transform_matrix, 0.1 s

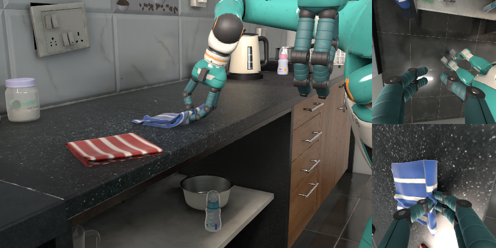R 438 -306 867, 30 -27 -92, -69 61 -40, 0, tips 0 -9 147, 12 6 148, -12 5 148. L 400 224 1012, -6 -13 -99, -69 -71 13, 24, tips 0 21 145, 12 -20 146, -12 -20 146. Camera 682 699 1078, -21 -95 -22, -98 22 -1
right matrix: -0.662 -0.686 0.302 0.438 -0.749 0.606 -0.267 -0.306 0.000 -0.403 -0.915 0.867; gripper: 0.000; thumb: 0.000 -0.009 0.147; index: 0.012 0.006 0.148; middle: -0.012 0.005 0.148
left matrix: 0.718 -0.693 -0.057 0.400 -0.694 -0.709 -0.126 0.224 0.047 0.130 -0.990 1.012; gripper: 0.024; thumb: 0.000 0.021 0.145; index: 0.012 -0.020 0.146; middle: -0.012 -0.020 0.146

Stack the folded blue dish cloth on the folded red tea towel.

right thumb: 0.000 0.025 0.124; index: 0.012 -0.021 0.132; middle: -0.012 -0.022 0.132
left thumb: 0.000 0.021 0.146; index: 0.012 -0.021 0.147; middle: -0.012 -0.020 0.147
